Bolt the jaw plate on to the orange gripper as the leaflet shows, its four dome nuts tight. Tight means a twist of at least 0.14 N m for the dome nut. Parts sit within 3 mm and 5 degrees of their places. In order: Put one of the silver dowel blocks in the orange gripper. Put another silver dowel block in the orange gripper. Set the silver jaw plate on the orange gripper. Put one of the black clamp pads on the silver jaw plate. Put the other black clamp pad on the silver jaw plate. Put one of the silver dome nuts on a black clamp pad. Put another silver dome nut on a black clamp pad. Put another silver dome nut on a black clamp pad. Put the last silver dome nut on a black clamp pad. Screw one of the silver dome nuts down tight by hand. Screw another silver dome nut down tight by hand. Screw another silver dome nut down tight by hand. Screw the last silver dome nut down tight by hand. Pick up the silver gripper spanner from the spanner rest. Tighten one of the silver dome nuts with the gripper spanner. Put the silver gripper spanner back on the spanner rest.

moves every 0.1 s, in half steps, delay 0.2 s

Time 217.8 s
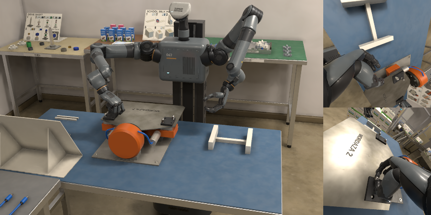C524 R436711704500600501581501441000t516534607i525554608m506545564r486543557e404653803 L556700702404514477481404521034t517478624i526428625m506428624r485428621e622601769

R500504507497574501500
R503502507499574502500
R504502505497574501500
R506502506497574501500
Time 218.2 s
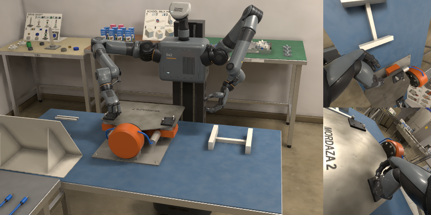C524 R435711705499600500538501407000t516535607i525554608m506545564r486543557e404647812 L556700702404514477481404521034t517478624i526428625m506428624r485428621e622601769

R506500506497574501500
R507500504499574502500
R508500502499574502500e497522466
R509500501498574503500 L503500499
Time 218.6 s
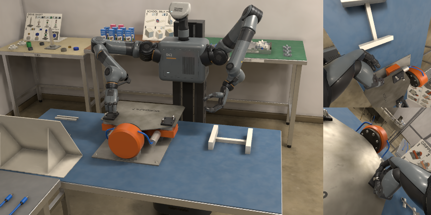C524 R434711706500600500485500401000t515535607i525554608m506545564r486543557e404648813 L556700703404514477481404521034t517478624i526428625m506428624r485428621e622601769

R512498500498572503500
R512498500499568502500
R511492497501544503500
R510488495
